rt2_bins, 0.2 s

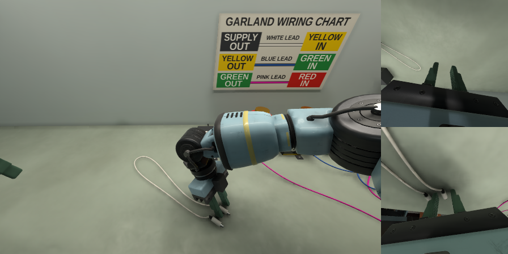R 445 -90 835, -30 -40 -86, 79 -61 0, 30. L 423 379 1022, 26 -4 -96, 17 99 0, 30. Base. Camera 220 0 1273, 82 0 -58, 0 -100 0

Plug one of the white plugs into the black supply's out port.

0 128 128 129 128 128 128 255 128 128 128 128 128 128 186 128 128 128
